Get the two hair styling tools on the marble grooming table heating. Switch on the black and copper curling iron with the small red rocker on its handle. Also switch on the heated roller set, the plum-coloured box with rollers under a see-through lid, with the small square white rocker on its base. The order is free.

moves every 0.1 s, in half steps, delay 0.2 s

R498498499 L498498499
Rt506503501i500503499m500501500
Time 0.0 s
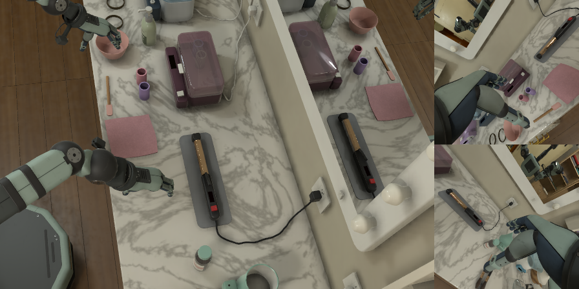C560 R492774370500600500597500523081t513490603i518589604m503589605r489590602e418708318 L451786483500600500403500477081t513510603i518411604m503411605r489410602e366732502

R497500498t531522501i501508497m500508499r500503499
R497500498t548548489i503521488m500519496r499511496
Rt542569472i504526481m500530487r497523487
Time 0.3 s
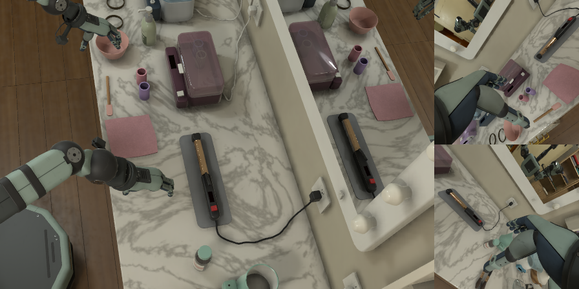C560 R492773370500600500597500523081t514490604i518590604m503590605r489590602e418708319 L451786483500600500403500477081t513510603i518411604m503411605r489410602e366732502

Rt509574460i504522481m500528483r496526483
Rt489553469i502512488m500515489
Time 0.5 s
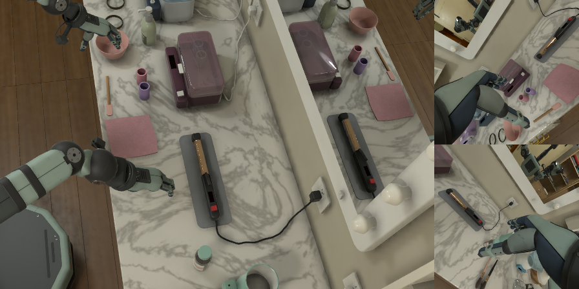C560 R492774370500600500597500523076t543509604i519598600m503599604r489594601e418708318 L451786483500600500403500477081t513510603i518411604m503411605r489410602e366732502

Rt483528483i501504496m501508493
Ri501502498m501503498r500503497
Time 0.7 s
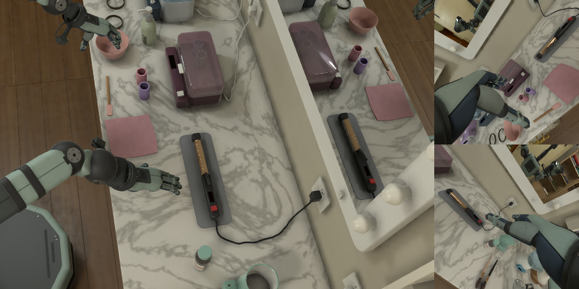C560 R492774370500600500597500523047t566558580i521614589m503619594r487612591e418708318 L451786483500600500403500477081t513510603i518411604m503411605r489410602e366732502

Rt494499504i501495505m500477514r500491508
Rt492491511i502485512m500429512r503450518
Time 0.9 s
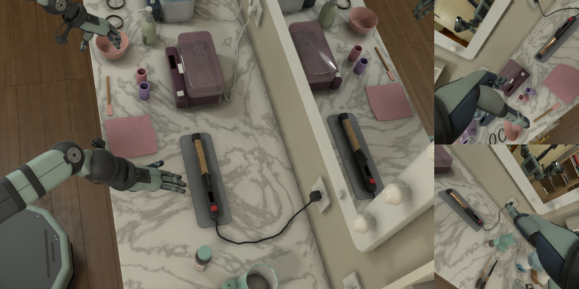C560 R492774370500600500597500523026t554583564i522617586m503625589r485619585e417708318 L451786483500600500403500477081t513510603i518411604m503411605r489410602e366732502

Rt486485514i502479514m501411477r505417495
Rt482485510i502486509m501437453r506427458
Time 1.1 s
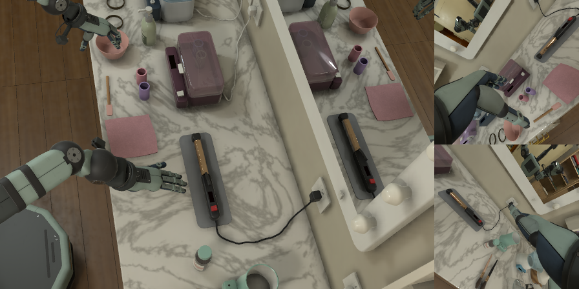C560 R492774370500600500597500523022t549585565i523617586m504622593r486618586e417708318 L451786483500600500403500477081t513510603i518411604m503411605r489410602e366732502

Rt486490505i500490505r502463449
Rt492494502i499494503
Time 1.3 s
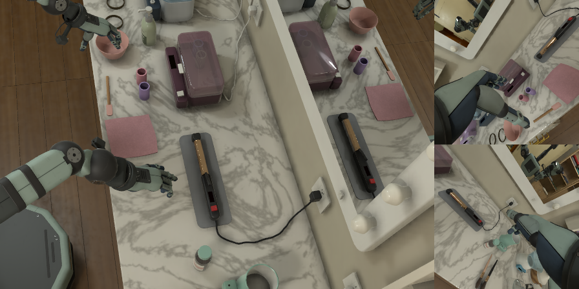C560 R492774370500600500597500523000t542577575i524604597m504557599r490569601e417708318 L451786483500600500403500477081t513510603i518411604m503411605r489410602e366732502

Rt497497500m500500494
Rt499498501m500500495r500500497
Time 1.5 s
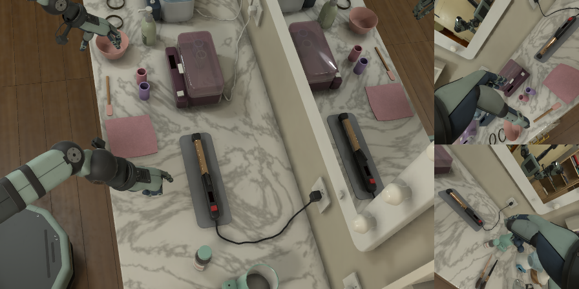C560 R492774370500600500597500523000t533570578i525598600m505534567r491532569e417708318 L451786483500600500403500477081t513510603i518411604m503411605r489410602e366732502

Rt500499500i500499500 Lt506497501i500497499m500499500
Lt531478501i501492497m500492499r500497499
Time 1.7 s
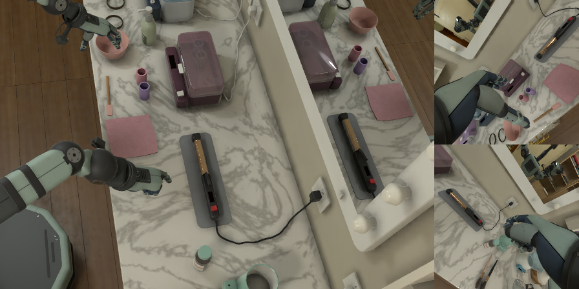C560 R492774370500600500597500523000t528567579i524593602m505533558r492532551e417708318 L451786483500600500403500477081t513510603i518411604m503411605r489410602e366732502

Lt548452489i503479488m500481496r499489496
Lt542431472i504474481m500470487r497477488
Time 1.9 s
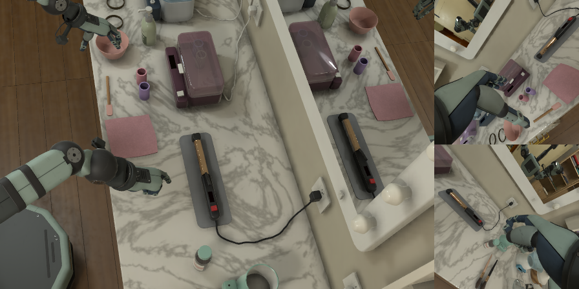C560 R492774370500600500597500523000t528566579i524593602m505534554r492531550e417708318 L451786483500600500403500477081t514510604i518410604m503410605r489410602e366732502

Lt509426460i504478481m500472483r496475483
Lt489447469i502488488m500485489r497482486
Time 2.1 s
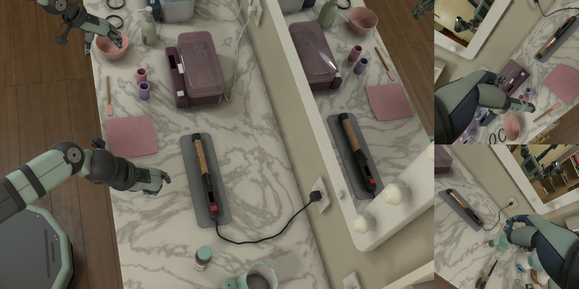C560 R492774370500600500597500523000t528566579i524592602m505533554r492531550e417708318 L451786483500600500403500477076t543491604i519402600m503401604r489406601e366732502

Lt483472483i501496496m500492493r499493493
Li501498498m500497498
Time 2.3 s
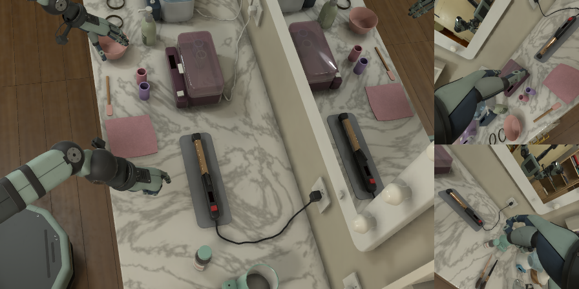C560 R492774370500600500597500523000t528566579i524592602m505533554r492531550e417708318 L451786483500600500403500477046t566442580i521386589m503381594r487388591e366732502

Lt494501505i501505505m500523514r500509508
Lt492509511i502515512m501571512r502548518
